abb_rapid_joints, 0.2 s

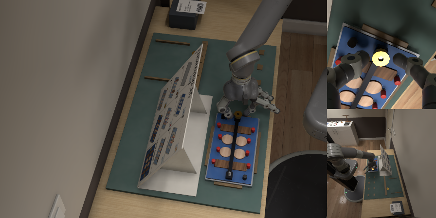R joints 37 32 71 137 -60 51 -162, 374 156 69, -2 -1 -100, -79 -61 2, 36, tips 0 -31 176, 30 121 160, 0 28 179, -30 124 157. Torso joints 728. Base. Camera 36 1221 1487, 32 -53 -78, -88 -47 -4
MoveAbsJ [37.1,31.8,71.3,136.7,-59.5,51.1,-162.2], vmax, fine, tool0;
g_MoveTo 35.7;
Set_thumb [0.0,-30.8,176.3];
Set_index [30.3,121.1,160.3];
Set_middle [0.0,28.2,178.5];
Set_ring [-30.3,124.4,156.8];
Set_torso [728.0];
Set_base [0.0,0.0,0.0];

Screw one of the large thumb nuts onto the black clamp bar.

MoveAbsJ [37.0,31.7,71.2,136.7,-59.4,51.0,-161.7], vmax, fine, tool0;
g_MoveTo 36.1;
Set_thumb [0.0,-31.2,176.2];
Set_index [30.3,126.1,156.2];
Set_middle [0.0,28.3,178.5];
Set_ring [-30.3,124.0,157.2];
